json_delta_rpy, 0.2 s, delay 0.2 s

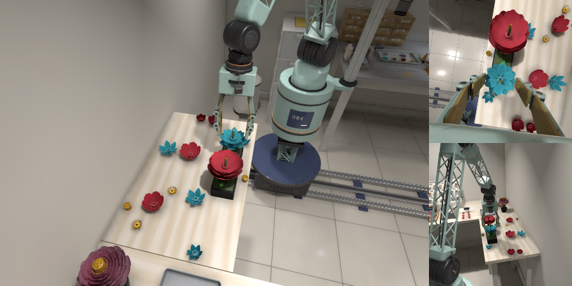R 575 -304 157, 16 0 -99, 4 -100 0, 92. Base. Camera 1278 -208 788, -69 -17 -70, -23 97 0

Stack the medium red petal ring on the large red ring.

{"arm": {"position": {"x": 0.1, "y": -4.5, "z": 19.5}, "rotation": {"roll": -0.1, "pitch": -0.1, "yaw": 1.0}}}
